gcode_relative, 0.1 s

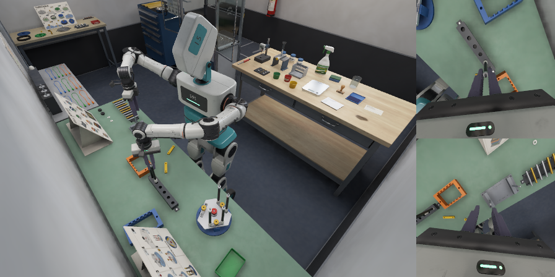R 355 -295 1111, 0 0 -100, -77 -64 0, 37. L 532 51 1027, 0 0 -100, 82 -57 0, 14. Base. Camera 863 730 1935, -53 -46 -71, -65 76 0

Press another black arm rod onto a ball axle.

T2 G91 G1 X0.1 Y-0.1 Z9.7 A0.0 B0.0 C0.0 S0.0
